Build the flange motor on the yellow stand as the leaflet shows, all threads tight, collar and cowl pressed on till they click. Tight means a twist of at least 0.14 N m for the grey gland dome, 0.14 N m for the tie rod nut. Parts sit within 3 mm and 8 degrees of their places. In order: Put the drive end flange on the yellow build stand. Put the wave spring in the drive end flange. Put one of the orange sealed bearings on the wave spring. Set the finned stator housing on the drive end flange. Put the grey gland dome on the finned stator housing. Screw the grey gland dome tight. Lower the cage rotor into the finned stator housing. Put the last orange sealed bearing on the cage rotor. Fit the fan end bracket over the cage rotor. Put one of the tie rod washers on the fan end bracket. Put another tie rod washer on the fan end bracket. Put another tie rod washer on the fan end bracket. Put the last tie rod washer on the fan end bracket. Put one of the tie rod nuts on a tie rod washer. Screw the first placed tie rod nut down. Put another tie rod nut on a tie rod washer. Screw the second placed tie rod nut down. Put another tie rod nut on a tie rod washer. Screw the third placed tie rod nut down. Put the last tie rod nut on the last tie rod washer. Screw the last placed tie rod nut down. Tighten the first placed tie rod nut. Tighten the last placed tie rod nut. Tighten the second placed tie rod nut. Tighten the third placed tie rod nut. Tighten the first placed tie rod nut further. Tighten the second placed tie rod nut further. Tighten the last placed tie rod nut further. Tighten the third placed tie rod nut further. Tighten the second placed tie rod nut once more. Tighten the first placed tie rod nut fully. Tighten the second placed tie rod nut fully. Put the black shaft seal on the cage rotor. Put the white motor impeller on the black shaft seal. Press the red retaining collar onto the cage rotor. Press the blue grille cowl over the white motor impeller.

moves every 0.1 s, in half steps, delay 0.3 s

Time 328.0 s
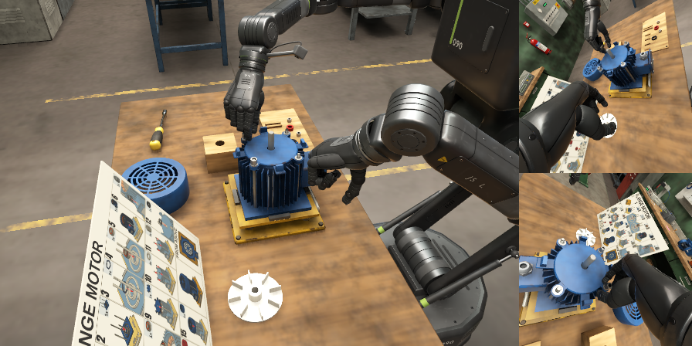C539 R494625440503600501472502404006t516532625i515563625m507543574r490541566l479539560e541572530 L532611376497600503572504431022t515479624i515428625m506456574r490460566l479461559e614601346

R470500524i498501501
R469500513
R473502477
R492498454i500494499
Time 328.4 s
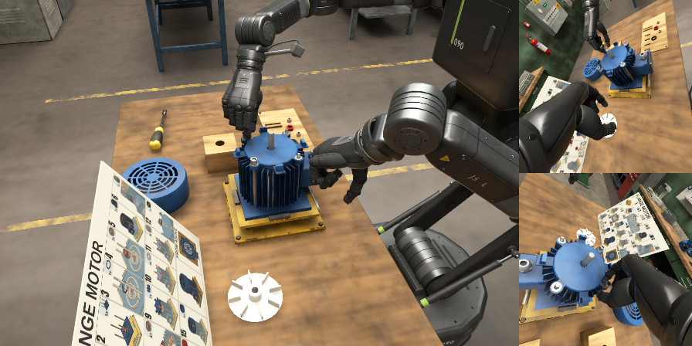C539 R493625439504600501473502404008t515531625i516564626m507543574r490541566l479539560e541573528 L532611376497600503572504431022t515479624i515428625m506456574r490460566l479461559e614601346

R511494466i500498499
R520494491i500500499
R521498497e501492509
R518500494t503504499i500501500
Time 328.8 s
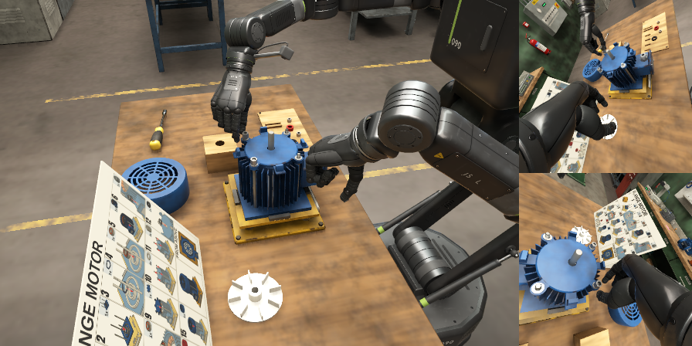C539 R487626436504600502472503404008t514530625i515563626m507543574r490541566l479539560e541574521 L531611377497600502572504430022t515479624i515428625m506456574r490460566l479461559e614601346

R516498488t504505499
R519498501t504506499
R523494535t504507498
R513496550
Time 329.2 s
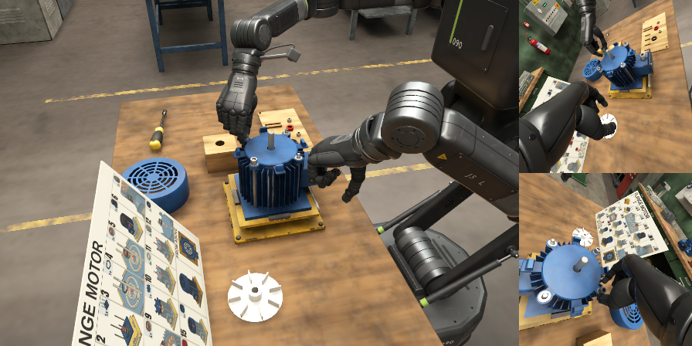C539 R490626435503600502471503404011t512527625i515563625m507543574r490541566l479539560e541572523 L532611377497600502572504431022t515479624i515428625m506456574r490460566l479461559e614601346

R498498533t499500500
R485500511t499498501
R479500508t498498501
R477500513i499495499
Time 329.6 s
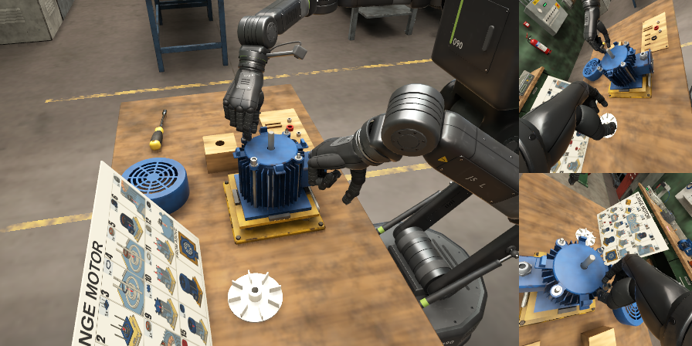C539 R494625440503600501472502404007t517533623i515566626m507543574r490541566l479539560e541572530 L532611376497600503572504431022t515479624i515428625m506456574r490460566l479461559e614601346

R478500522
R481500507i500492499
R482498469i501491498
R489496449
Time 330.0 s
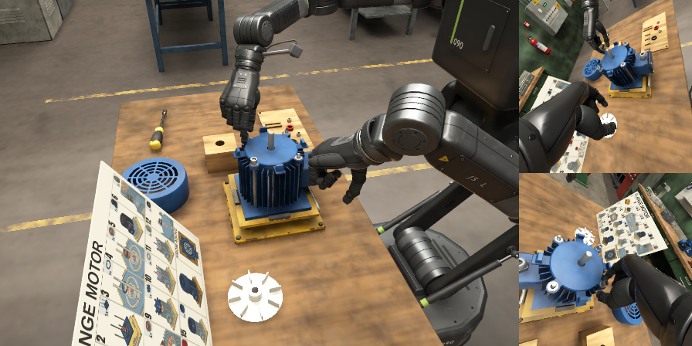C539 R490625440503600501472502404010t515531624i515569626m507543574r490541566l479539560e541573528 L532611376497600503572504431022t515479624i515428625m506456574r490460566l479461559e614601346

R496496465i500501500
R499498491
hold
Rt503502499i500502500
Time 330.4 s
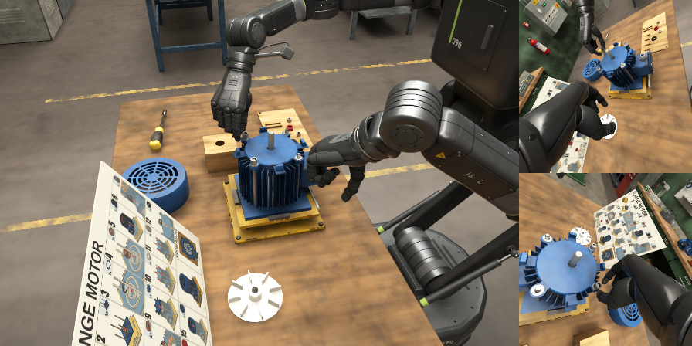C539 R487625436504600501472502404006t515530624i516560625m507543574r490541566l479539560e541574520 L532611377497600502572504430022t515479624i515428625m506456574r490460566l479461559e614601346

R506498503
R516498504t503502499
R523498503t504502500e498492517
R525498499
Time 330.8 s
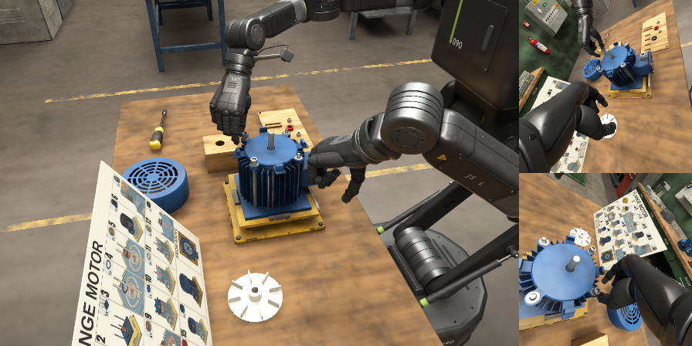C539 R487626435503600502472502404009t513529625i516562625m507543574r490541566l479539560e541574519 L532611377497600502572504431022t515479624i515428625m506456574r490460566l479461559e614601346

R527498494t507502501
R524498486t508504500
R522498501t507507499
R520498539t503506499
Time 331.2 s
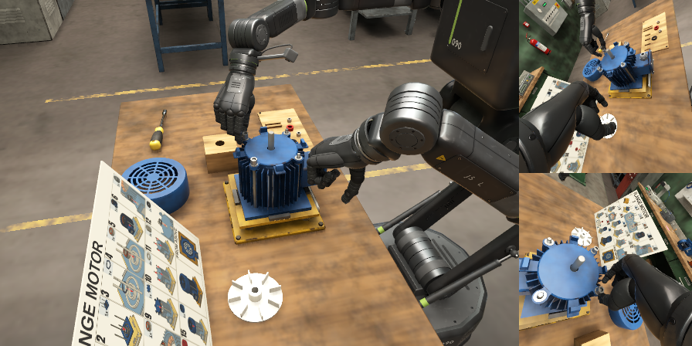C539 R489626435503600502471503404010t511528624i516563625m507543574r490541566l479539560e541573522 L532611377497600502572504431022t515479624i515428625m506456574r490460566l479461559e614601346

R513498555t498501500
R499498535t496498500
R487498510
R476498507i499499500
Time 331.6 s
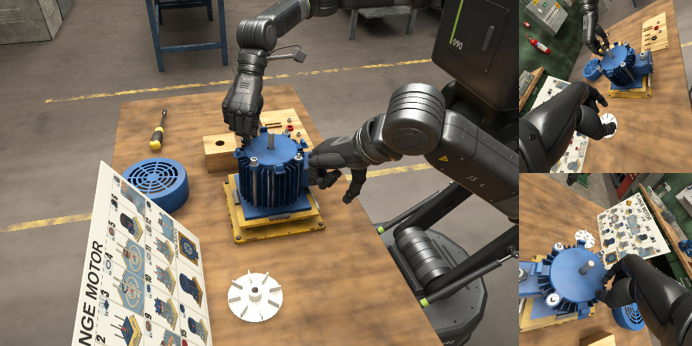C539 R494626438503600502472503404006t519533624i516563625m507543574r490541566l479539560e541572530 L532611376497600503572504431022t515479624i515428625m506456574r490460566l479461559e614601346

R473498513
R472498523
R473500509i498495499
R476500470i499491499
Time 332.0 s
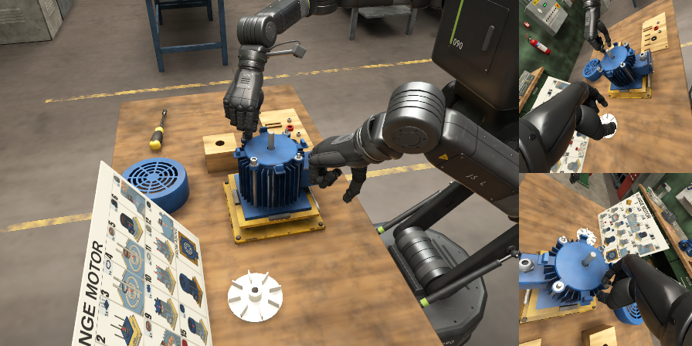C539 R493626440504600501473502404008t515530624i517563625m507543574r490541566l479539560e541573529 L532611376497600502572504431022t515479624i515428625m506456574r490460566l479461559e614601346

R490498450i500492499
R510496469i500499500e499492470
R519496493
R522494499i500502500
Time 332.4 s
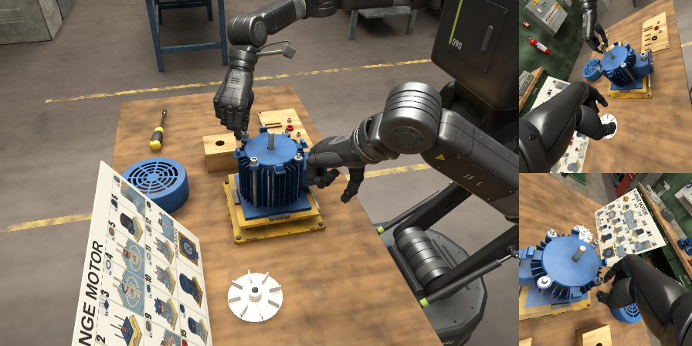C539 R487626439504600501471502404008t515530624i515564626m507543574r490541566l479539560e541574525 L531611377497600502572503430022t515479624i515428625m506456574r490460566l479461559e613601346

R522496494t504505500
R522496485
R519498493t505507499
R515498514t503508499
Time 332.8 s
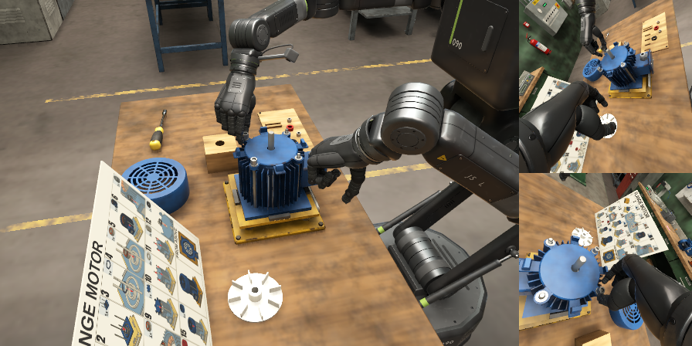C539 R489626435503600502472503404011t512526625i515562625m507543574r490541566l479539560e541572522 L532611377497600502572504431022t515479624i515428625m506456574r490460566l479461559e614601346

R504498530t501503499
R490496527t499499500
R486496515
R491498505
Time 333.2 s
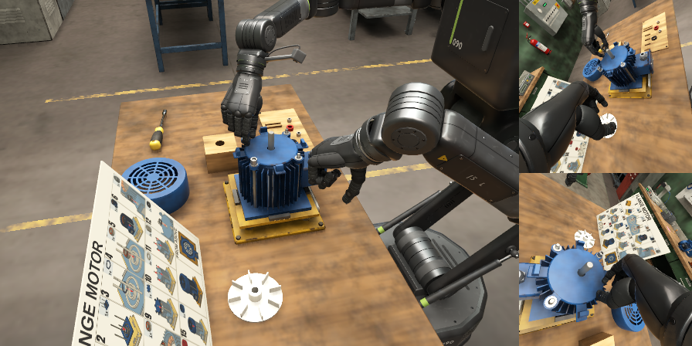C539 R493626434503600502472503404006t517532624i515563625m507543574r490541566l479539560e541572524 L532611376497600503572504431022t515479624i515428625m506456574r490460566l479461559e614601346

Rt499499500
R501498502t499499500
hold
R503486505
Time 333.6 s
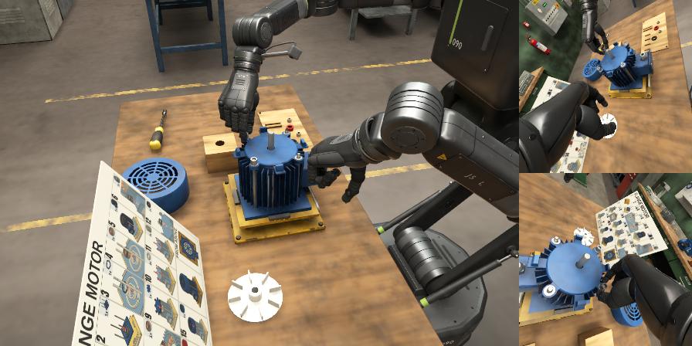C539 R491626438504600502472502404007t516531624i515563625m507543574r490541566l479539560e541573526 L532611376497600502572504431022t515479624i515428625m506456574r490460566l479461559e614601346

R506464506
R514452520500504500500
R525460543500510500500e504468555
R538484570500516500500t500499500i500501500e510474586
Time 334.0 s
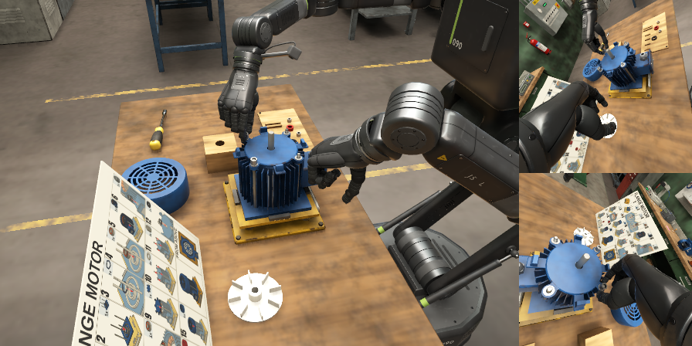C539 R491624438503600502472503404008t515530624i515564626m507543574r490541566l479539560e541571526 L532611376497600502572504431022t515479624i515428625m506456574r490460566l479461559e614601346

R547508590500520500500e521486608
R557528608500524500500t500499500e530496617
R562534616500526500500e543498623
R569534620499528498500t500499500i499501500
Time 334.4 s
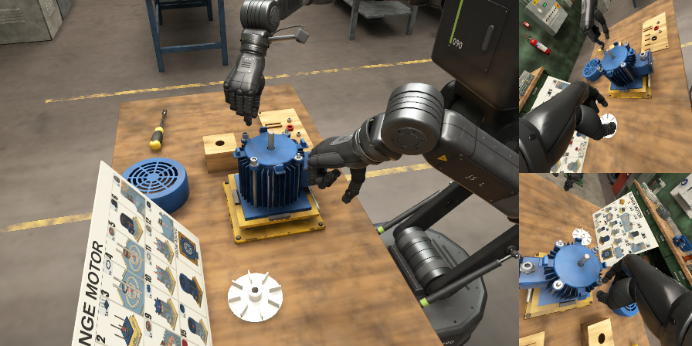C539 R495618445503600501466502406008t515530624i515563625m507543574r490541566l479539560e542567537 L532611376497600503572504431022t515479624i515428625m506456574r490460566l479461559e614601346

R574536617501528497500
R574530617501528497500t500499500i500502500
R577532622502530499500t500499500
R575530618500528500500t500499500
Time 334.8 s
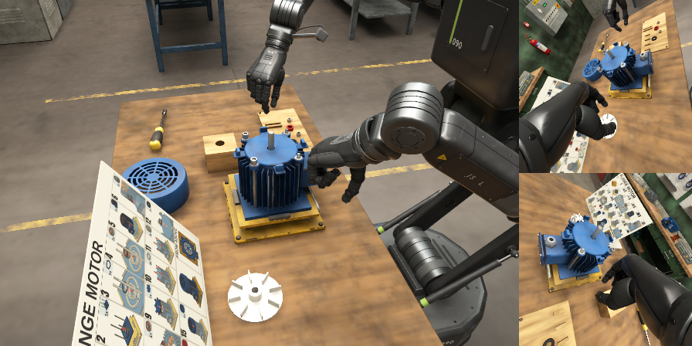C539 R509625471503600500447502415010t515529624i515564625m507543574r490541566l479539560e553567568 L532611377497600502572504431022t515479624i515428625m506456574r490460566l479461559e614601346

R567530604500524500500
R550540579501518497500
R532560551501510497500e542514529
R516582528502506499500e513520506
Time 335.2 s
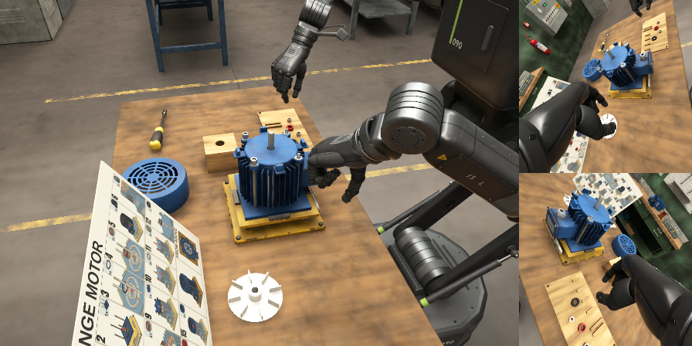C539 R524632495503600499431501428012t515528624i516566625m507543574r490541566l479539560e572570588 L532611377497600502572504431022t515479624i515428625m506456574r490460566l479461559e614601346

R502594511
R499592503
R502572499
R503546498
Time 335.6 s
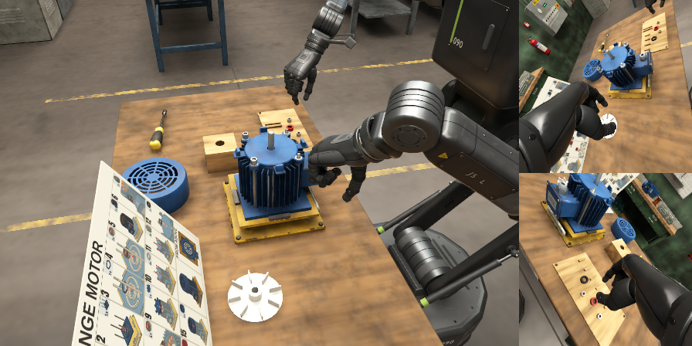C539 R529643505503600499426502433012t515528624i516566625m507543574r490541566l479539560e577573592 L532611377497600502572504431022t515479624i515428625m506456574r490460566l479461559e614600346

hold
R501502502
hold
hold
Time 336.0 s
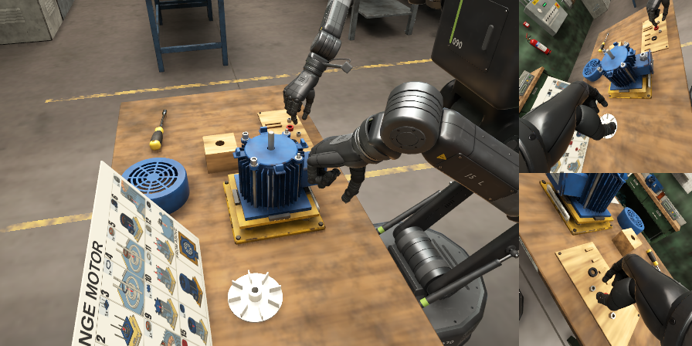C539 R529659505504600500426502433012t515528624i516566625m507543574r490541566l479539560e575579589 L532611377497600502572504431022t515479624i515428625m506456574r490460566l479461559e614601346

hold
hold
R502498499
R501498497
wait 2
R500500500
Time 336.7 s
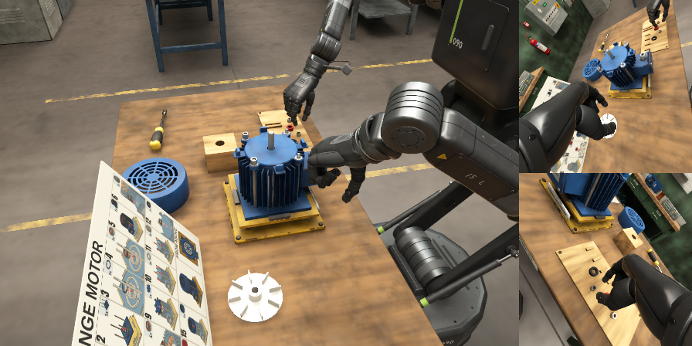C539 R529659505503600500426502433012t515528624i516566625m507543574r490541566l479539560e575579589 L532611377497600502572504431022t515479624i515428625m506456574r490460566l479461559e614601346

hold
hold
hold
hold
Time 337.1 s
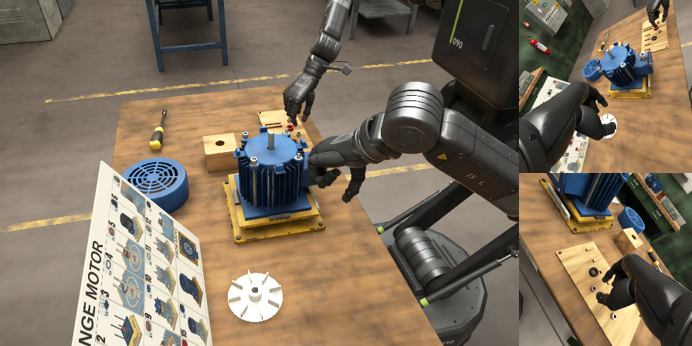C539 R529659505503600500426502433012t515528624i516566625m507543574r490541566l479539560e574580589 L532611377497600502572504431022t515479624i515428625m506456574r490460566l479461559e614601346

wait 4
R499512498
R498528497500502500500
R499538494
R500540496500502500500
R502534496
R502522499
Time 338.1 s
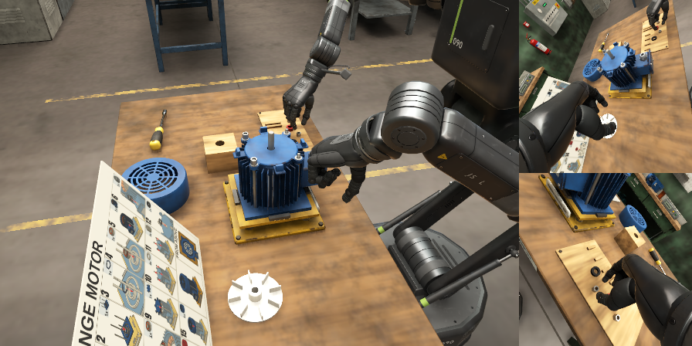C539 R529663504504600500425503434012t515528624i516566625m507543574r490541566l479539560e574581588 L532611377497600502572504431022t515479624i515428625m506456574r490460566l479461559e614601346

R501508502
R501502502
hold
Rt500503500i499497500
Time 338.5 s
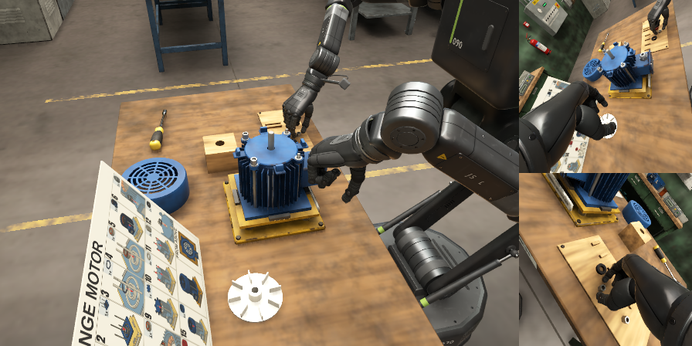C539 R529670503504600500425503434012t515528624i516566625m507543574r490541566l479539560e572585586 L532611377497600502572504431022t515479624i515428625m506456574r490460566l479461559e614601346

Rt500505500i500495500
Rt500505500i500495500
Rt500504500i501494500
Rt500504500i501494500
Rt500504500
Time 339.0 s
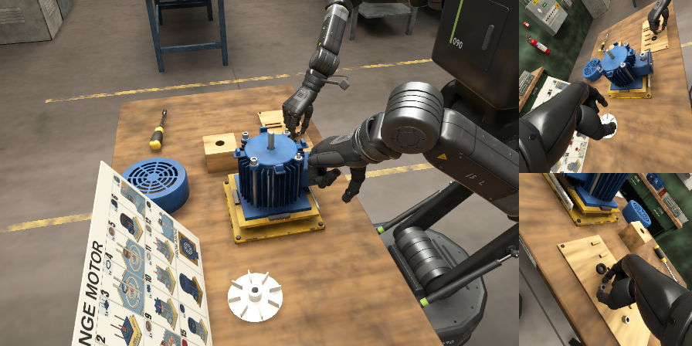C539 R529670503503600500425502434006t515532624i515562626m507543574r490541566l479539560e572585586 L532611377497600502572504431022t515479624i515428625m506456574r490460566l479461559e614601346

Rt500502500i500496499
Rt501506498i501493497m500500499r500500499l500500499
Rt501510496i502489495m500500497r500500497l500500497
Rt501511496i502489496l501500497
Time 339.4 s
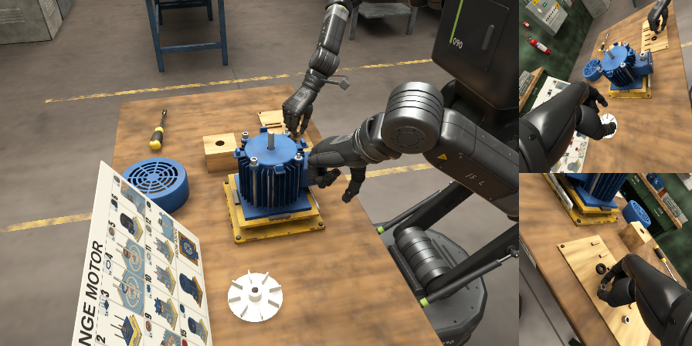C539 R529669503503600500425502434002t515534625i516559626m507543574r490541566l479539560e572585586 L532611377497600502572504431022t515479624i515428625m506456574r490460566l479461559e614601346

Rt501512496m500500497r500500497
Rm500500497r500500497l501501497
Rm500500497
Rm500500497r500500497l500500498
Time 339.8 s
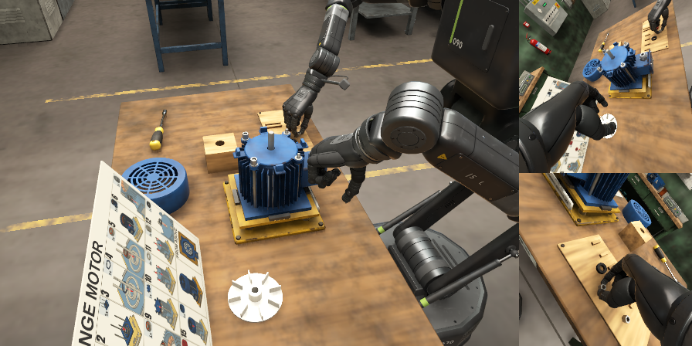C539 R529670504504600500425503434001t515535624i516558625m507543571r490540563l479539557e572585586 L532611377497600502572504431022t515479624i515428625m506456574r490460566l479461559e614601346

Rm500500497r500501497l500500498
hold
Rt502511497m500500497r500501497l500501498
R502494499
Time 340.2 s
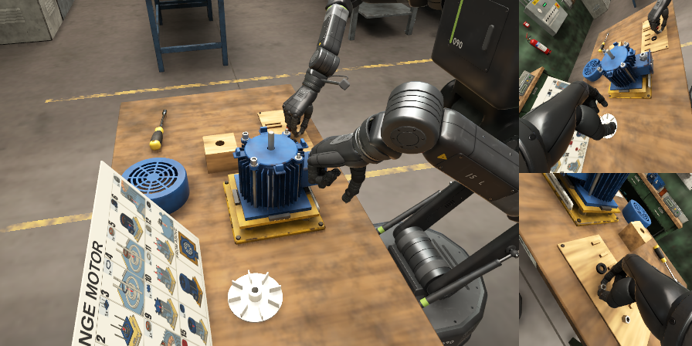C539 R529670504504600500425502434001t515535624i516558625m507544567r490540559l479540554e572585586 L532611377497600502572504431022t515479624i515428625m506456574r490460566l479461559e614601346

R502476499e497482502
R502452496m500501498r500501499l500501499
R501416486500498500500
R498392469500494500500
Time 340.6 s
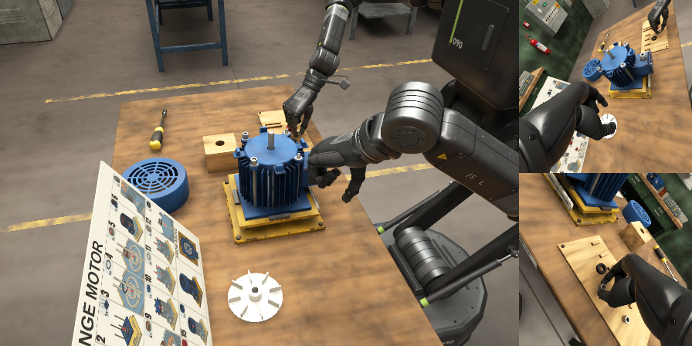C539 R529669503504600500425503434001t515535624i516558625m507544565r490541557l479540552e572585586 L532611377497600502572504431022t515479624i515428625m506456574r490460566l479461559e614601346

R491384440500488500500
R488392415500484500500
R484410396500480500500e429464432
R483426383500478500500
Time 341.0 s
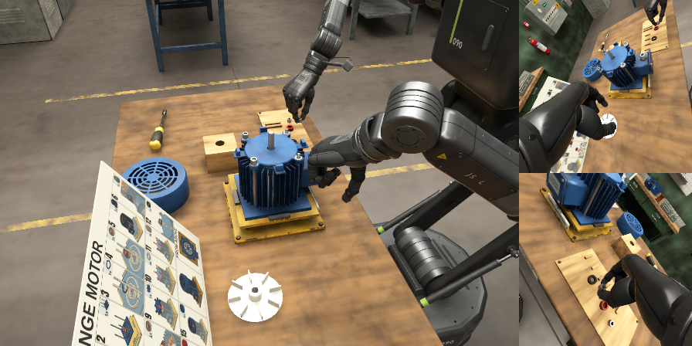C539 R528649497503600500427502431001t515535624i516558625m507545563r490542556l478541551e570576586 L532611377497600502572504431022t515479624i515428625m506456574r490460566l479461559e614601346

R484442376500476500500
R485452375499476498500
R485454375500476500500e440476392
R487454374500476500500e449474391
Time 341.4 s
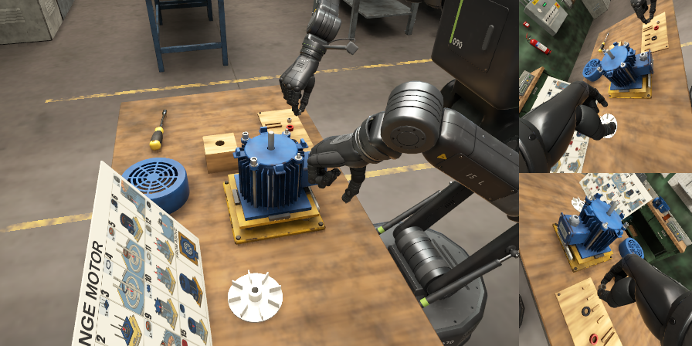C539 R525633474503600500439502421001t515535624i516558625m507545563r490542556l478541551e555570570 L532611377497600502572504431022t515479624i515428625m506456574r490460566l479461559e614601346

R488452380498476501500e461476396
R492452389498478501500e471482401
R495456411498482501500e482480416
R499464427498484501500e488490431
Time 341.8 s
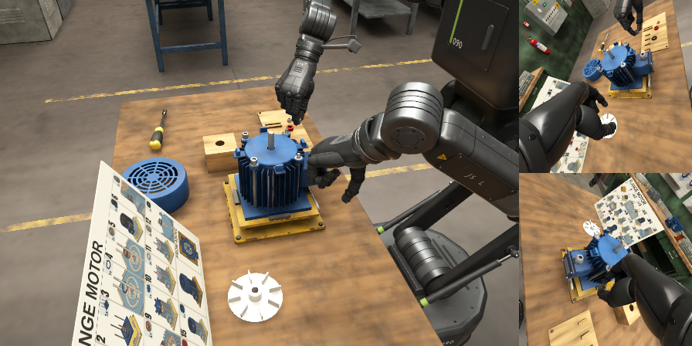C539 R522624448504600501453503412001t515535624i516558625m507545563r490542556l478541551e544565547 L532611376497600502572504431022t515479624i515428625m506456574r490460566l479461559e614601346

R498474436498486501500e492494438
R498482436498488501500
R496488433498488501500
R495502436500488500500
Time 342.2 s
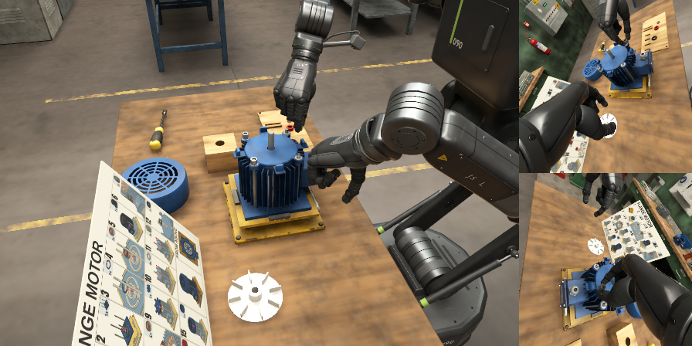C539 R521617432504600502463503407001t515535624i516558625m507545563r490542556l478541551e542563535 L532611376497600502572504431022t515479624i515428625m506456574r490460566l479461559e614601346

R497522458500492500500
R497532483
R498524501
hold
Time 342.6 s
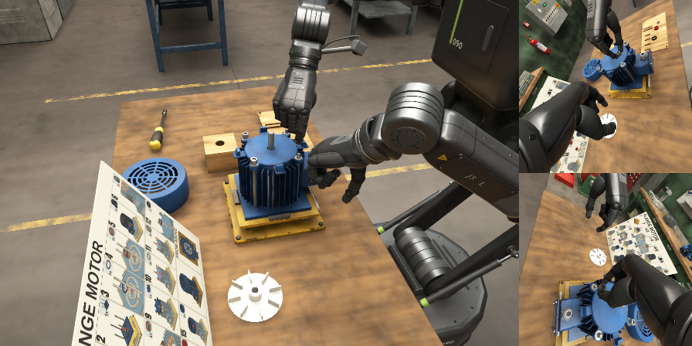C539 R520617419504600502472503404001t515535624i516558625m507545563r490542556l478541551e541564521 L532611376497600502572504431022t515479624i515428625m506456574r490460566l479461559e614601346

R502498503
hold
hold
hold
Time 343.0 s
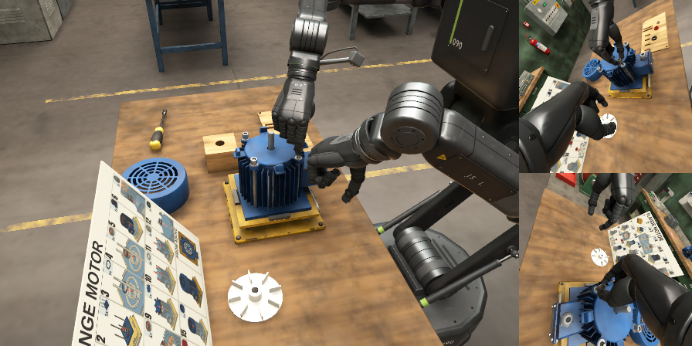C539 R520621418504600502472503404001t515535624i516558625m507545563r490542556l478541551e541567519 L532611377497600502572504431022t515479624i515428625m506456574r490460566l479461559e614601346

hold
hold
R502498503
hold
R503498505
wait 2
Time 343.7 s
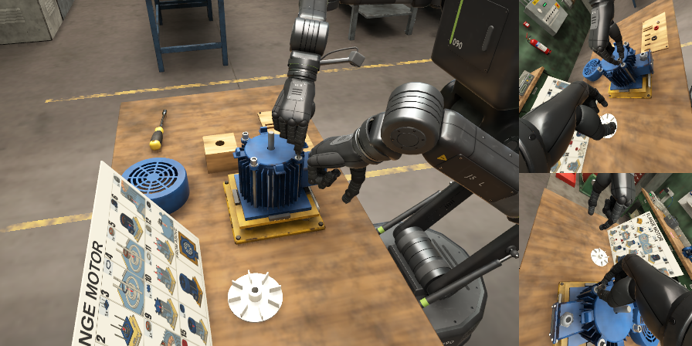C539 R520621418504600502472503404001t515535624i516558625m507545563r490542556l478541551e541567519 L532611376497600502572504431022t515479624i515428625m506456574r490460566l479461559e614601346

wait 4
R501504502
R501510502
R503508501
hold
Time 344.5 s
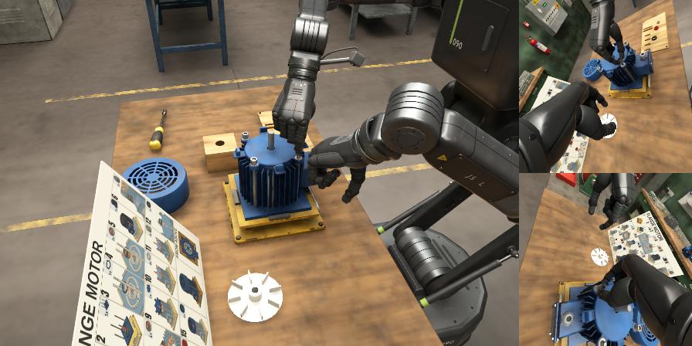C539 R520621418504600502472503404001t515535624i516558625m507545563r490542556l478541551e541567519 L532611376497600502572504431022t515479624i515428625m506456574r490460566l479461559e614601346

hold
hold
hold
hold
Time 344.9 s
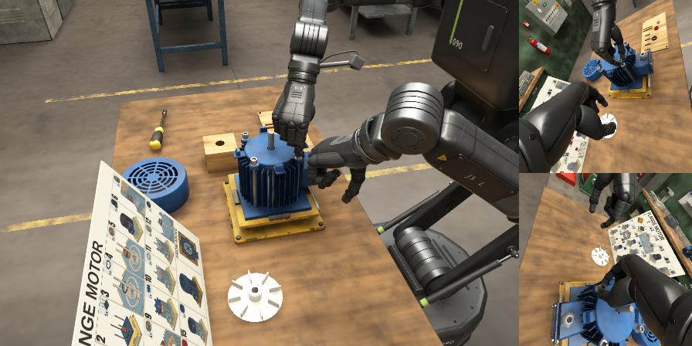C539 R520623418503600502472503404001t515535624i516558625m507545563r490542556l478541551e541568519 L532611376497600502572504431022t515479624i515428625m506456574r490460566l479461559e614601346

R501500502
R501502502
hold
R502500503
R502500503
R502502503
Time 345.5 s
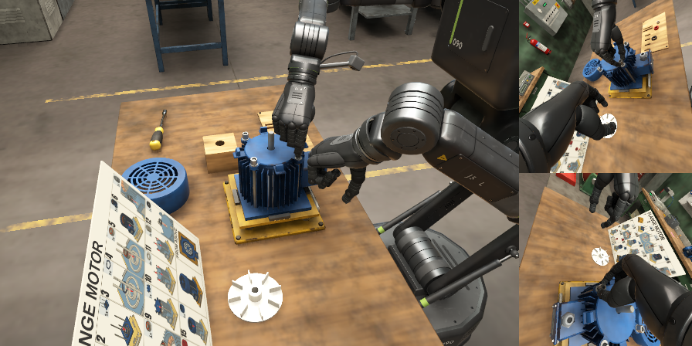C539 R520623418504600502472503404001t515535624i516558625m507545563r490542556l478541551e541568519 L532611376497600502572504431022t515479624i515428625m506456574r490460566l479461559e614601346

hold
R501500502
hold
hold
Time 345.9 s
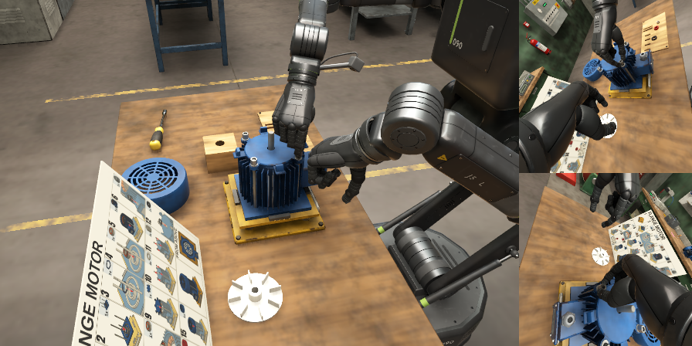C539 R520624418504600502472503404001t515535624i516558625m507545563r490542556l478541551e541568519 L532611376497600502572504431022t515479624i515428625m506456574r490460566l479461559e614601346

hold
Rt501509497i501492498
Rt500503499i500497499
Rt500499500i500501500
Rt500499500i500501500
Rt500498500i500502500
Rt500498500i500502500
Rt500497500i499503500
Ri499503500m500500502r500499502l500499501
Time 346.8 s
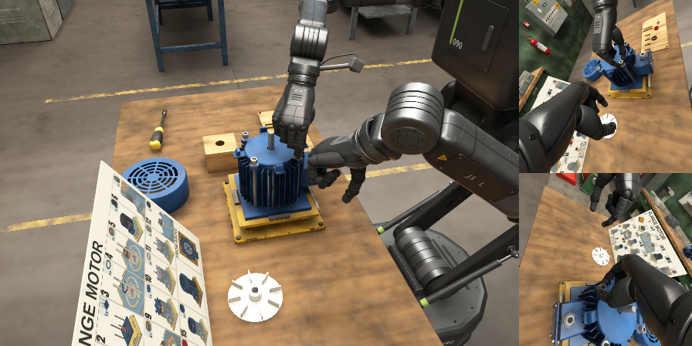C539 R520624418504600502472503404005t515533624i516560626m507545563r490542556l478541551e541569519 L532611376497600502572504431022t515479624i515428625m506456574r490460566l479461559e614601346

Rm500497504r500497503l501497503
Ri500502500m500499507r500499506l500498505
Ri500500499m500500504r500499504
R503500505i500499500m500500503r500499503l500500502
R503502505i500499500m499500502r500500502l501500502
R503502505498500501500r500500502
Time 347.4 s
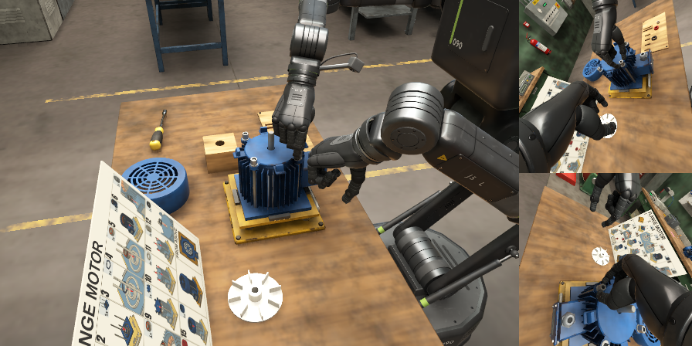C539 R520624418504600502472503404008t515530624i515564626m507542567r490540560l479539554e541569519 L532611376497600502572504431022t515479624i515428625m506456574r490460566l479461559e614601346

Rm500500502r500500502
Rm500500502r500500502l500500502
Rm500500502
R503498501m500500502
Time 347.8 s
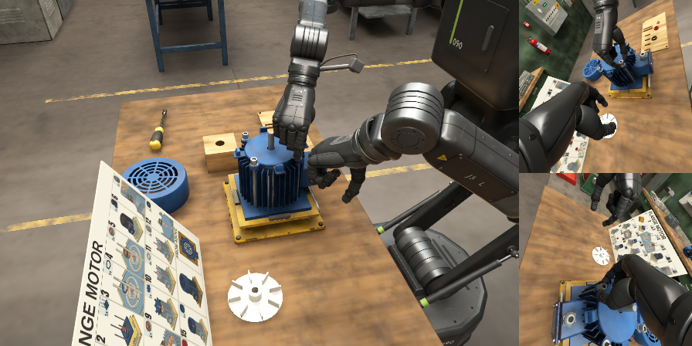C539 R520625418503600501472502404008t515530624i515563625m506543570r491540564l479539557e541569520 L532611376497600502572504431022t515479624i515428625m506456574r490460566l479461559e614601346

R512498500m500501502r500501501l500500501
R521498500
R522498515
R516496528
